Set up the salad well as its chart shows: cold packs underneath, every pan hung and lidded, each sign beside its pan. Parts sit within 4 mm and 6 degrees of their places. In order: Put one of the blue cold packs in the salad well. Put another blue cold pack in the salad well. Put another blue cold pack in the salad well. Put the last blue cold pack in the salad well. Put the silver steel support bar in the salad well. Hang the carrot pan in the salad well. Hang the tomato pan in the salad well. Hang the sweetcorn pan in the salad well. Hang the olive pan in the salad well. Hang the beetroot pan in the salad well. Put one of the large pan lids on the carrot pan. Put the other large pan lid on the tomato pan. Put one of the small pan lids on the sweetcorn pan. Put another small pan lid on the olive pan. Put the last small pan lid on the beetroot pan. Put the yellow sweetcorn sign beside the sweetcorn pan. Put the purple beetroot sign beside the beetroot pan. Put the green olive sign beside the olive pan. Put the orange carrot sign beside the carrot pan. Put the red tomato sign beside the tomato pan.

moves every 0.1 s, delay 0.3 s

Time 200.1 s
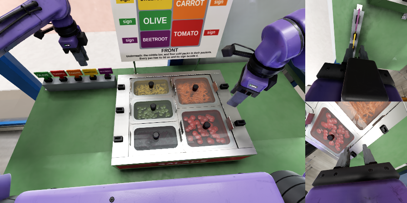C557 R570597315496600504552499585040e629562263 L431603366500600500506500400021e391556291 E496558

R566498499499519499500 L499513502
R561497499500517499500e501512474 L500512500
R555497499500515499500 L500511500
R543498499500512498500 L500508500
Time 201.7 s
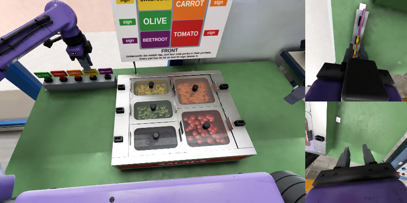C557 R614595313499600504583498555040e632576241 L430613368500600500506500400021e392561292 E496558

L500517500
L500513500
L500508500
hold
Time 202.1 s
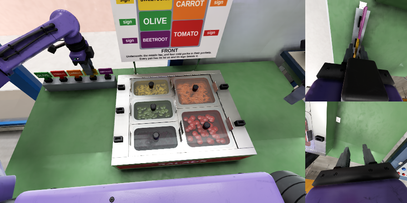C557 R614595313499600504583498555040e632576241 L430620368500600499506499400021e392564293 E496558

hold
hold
L500500500500500500479
hold
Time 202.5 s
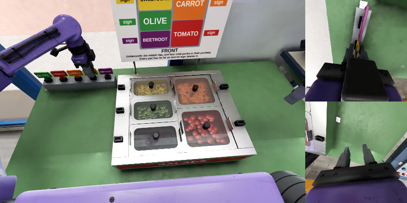C557 R614595313499600504583498555040e632576241 L430623368500600499506499400021e392565293 E496558

hold
hold
hold
hold
